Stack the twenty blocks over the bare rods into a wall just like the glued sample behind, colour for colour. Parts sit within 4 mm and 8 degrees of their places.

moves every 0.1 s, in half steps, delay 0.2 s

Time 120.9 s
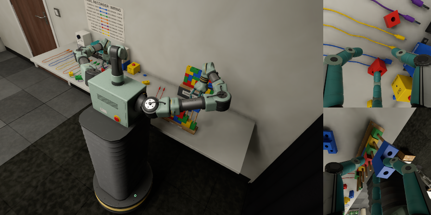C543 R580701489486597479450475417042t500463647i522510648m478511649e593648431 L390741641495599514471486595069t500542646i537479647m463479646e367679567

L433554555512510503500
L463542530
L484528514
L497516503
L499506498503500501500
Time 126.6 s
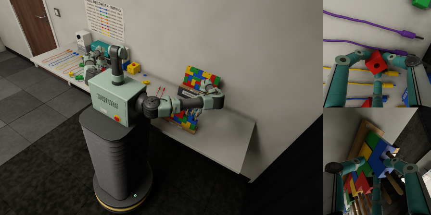C543 R582734489471583453457445429043t500463647i522512647m477512647e594663449 L377761653495597522478478595031t500521644i522489645m478489645e377689571

L501494493
Lt500498499m515502495
hold
hold
hold
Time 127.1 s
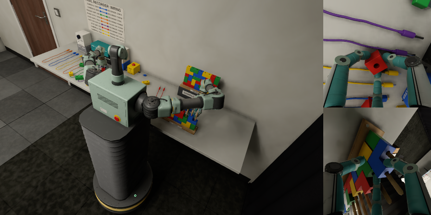C543 R581734489471583453457445429043t500463647i522512647m477512647e594663449 L377761653495597522478478595031t500521644i522489646m478489646e377689570

Ri498499500m503499500 L500488496i484502494m515502494
R501496497i499500500m501500500 L500480496t500499500
R503496501t500498500i501501500m499501500 L500464496
R504496505t500497500i502502499m498502499 L503448492500502500500i485501495m515502495
R506484508t500495500i503503499m498503499 L511432486500508500500
R506468508t500495500i508506500m493506499 L525422473500518500500m515501495
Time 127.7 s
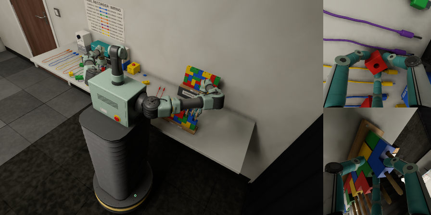C543 R582733489471583453457444429046t500462647i523512647m475512648e594663449 L377758653495597522478478595032t500521644i522489646m478488645e375687570

R506438508t500498500i509506500m492506499 L551416452499536498500
R504412505t500502500 L574416426497554499500
R501402502t500505500m497502500 L601414403497574499500
R502406499i501501500 L622414382497590499500t500500499
R505430496502498499500 L636412371497600499500t500501500
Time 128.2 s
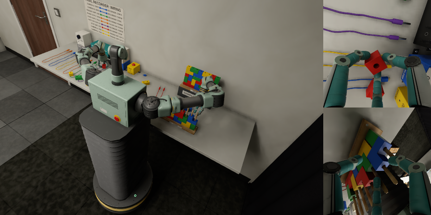C543 R583722491471583453457445429062t500460647i533518647m467519647e593656450 L387743644500598522501478598032t500521644i522488646m478488646e362680565

R511454490503494497500m501500500 L643412366496604502500
R524476480506488495500 L645412365496606502500t500496499i488506495m512506495
R537488470510482493500 L646412364496608502500
R550494461515476493500 L646412364496608502500
R560496453518472492500 L646412364496608502500i487504495m512504495
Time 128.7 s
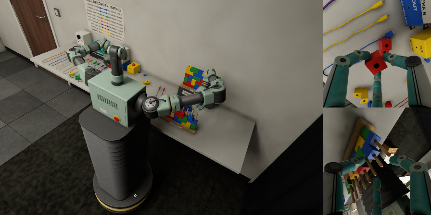C543 R585713490474585454458447426060t500462647i533519647m467519647e592650447 L411728623511598517556479580032t500521644i523489646m478489646e356674561

R565496450522470490500 L646420364496608502500
R568496447523468492500 L646430364496608502500
R570498446523468492500 L647448366499608503500
R570498446523468494500 L645464367499608503500
R570498446523468494500 L645480367499606503500
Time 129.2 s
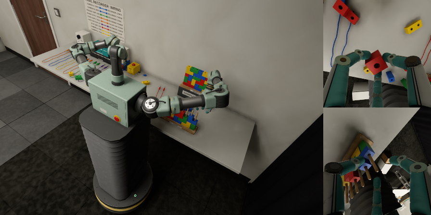C543 R597713482487591461471459414060t500462647i533519647m467519647e593649434 L438713597518598505595482525031t500521644i523490646m478489645e366669567

R571496448524466495500 L645488367499606503500i487503495
R568496447524466495500e498532419 L645494367501606502500
R568496447524466495500e496532425 L644496367501606502500m512503495
R570498446525468497500 L644498367500606500500
R570502446525468497500 L644498367500606500500
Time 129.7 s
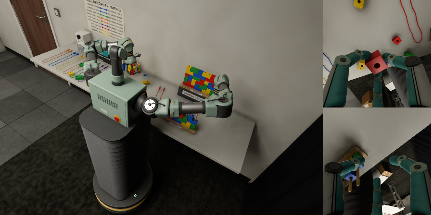C543 R611713472497597475490474404060t500462647i533519647m467519647e593653417 L466710571515599494589484457031t500521644i522489646m478489645e392666577

R570508446524468500500 L644498367500606500500
R568516447524468500500 L644498367502606499500
R565518450522470501500 L643498366502606499500
R558520453521472502500 L643498366502604499500
R545516464516478501500 L643496366502604499500m513502495e701474429
